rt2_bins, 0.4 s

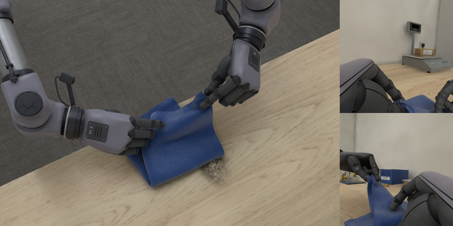R 567 -38 33, 5 78 -63, 77 37 52, 15, tips 15 26 125, 22 68 126, 5 44 74, -11 40 66, -27 37 60. L 595 72 86, 10 -75 -66, -90 21 -37, 0, tips 13 -39 126, 21 -54 127, 5 -45 63, -12 -43 55, -28 -40 51. Base. Camera 903 -207 740, -42 27 -87, 46 89 5

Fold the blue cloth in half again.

0 129 128 128 128 128 128 214 128 128 128 128 128 128 128 128 128 128 128 128 128 128 128 128 128 128 128 128 128 255 128 128 128 128 128 128 128 128 128 128 128 128 128 128 128 128 128 128
